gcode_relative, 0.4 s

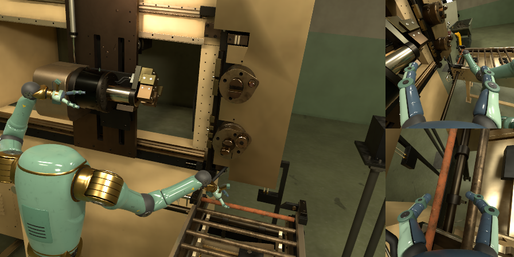R 445 -506 962, 38 -59 -71, -93 -25 -29, 48, tips 0 -31 97, 0 27 97. L 311 82 1355, 36 -92 -14, -91 -32 -26, 83, tips 0 50 96, 0 -49 97. Camera -715 -600 1754, 90 21 -38, 26 -96 8

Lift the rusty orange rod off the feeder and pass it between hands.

T1 G91 G1 X40.8 Y-32.0 Z-46.3 A0.0 B0.0 C0.0 S28.2
T1 M100 (thumb) 0.0 1.3 0.2
T1 M100 (index) 0.0 -2.1 0.0
T2 G91 G1 X0.0 Y-0.4 Z0.0
